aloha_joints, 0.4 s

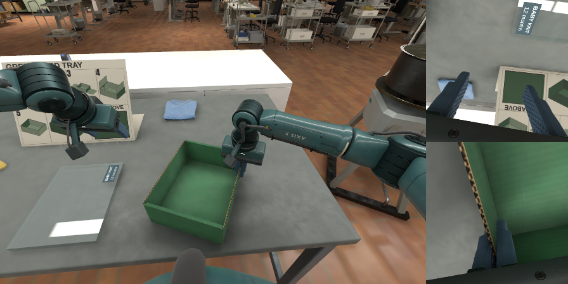R joints 70 32 -78 94 -109 92 -97, 480 -128 40, 3 -1 -100, 39 92 0, 2. L joints 116 51 -117 113 72 -63 60, 529 224 184, 53 0 -85, 10 99 6, 70. Torso joints 379. Base. Head -6 41. Camera 113 -9 494, 75 -7 -66, -10 -100 0
[2.019, 0.897, -2.035, 1.977, 1.263, -1.100, 1.052, 0.64, 1.216, 0.557, -1.359, 1.642, -1.900, 1.605, -1.696, 0.02, 0.379, 0.000, 0.000, 0.000, -0.099, 0.721]

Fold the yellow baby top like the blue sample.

[2.018, 0.897, -2.035, 1.975, 1.263, -1.100, 1.053, 0.64, 1.264, 0.384, -1.393, 1.420, -1.889, 1.569, -2.020, 0.00, 0.379, 0.000, 0.000, 0.000, -0.100, 0.721]
